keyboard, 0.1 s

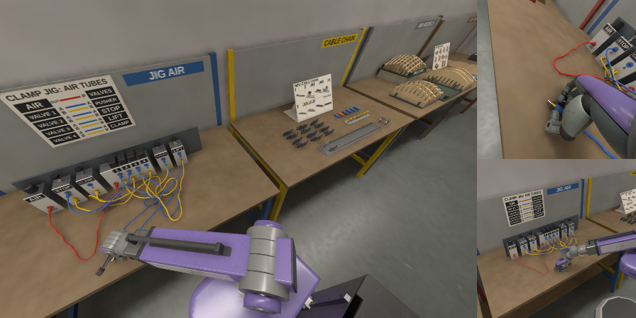R -530 841 204, 2 100 -8, -94 5 33, 4, tips 18 32 104, 18 65 105, 6 37 87, -8 31 79, -18 32 71. Base. Camera 838, 0 73 68, 100 0 0

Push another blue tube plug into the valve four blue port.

> x3 index 0 -1 0
